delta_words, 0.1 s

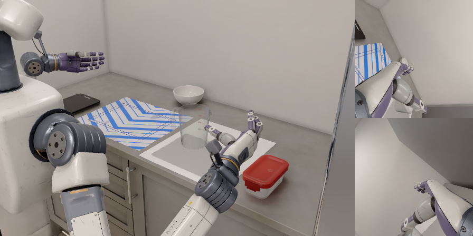R 132 418 847, -22 -14 96, 96 -23 19, 96, tips 15 -12 123, 21 106 124, 4 106 125, -13 107 122, -28 104 102. L -304 370 1318, 99 -13 -6, -10 -32 -94, 96, tips 15 12 123, 21 -106 124, 4 -106 125, -13 -107 122, -28 -104 102. Base. Camera 714, 0 43 90, 100 1 0

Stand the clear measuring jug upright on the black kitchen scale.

Lt500499500i500501500m500501500r500501500l500501500
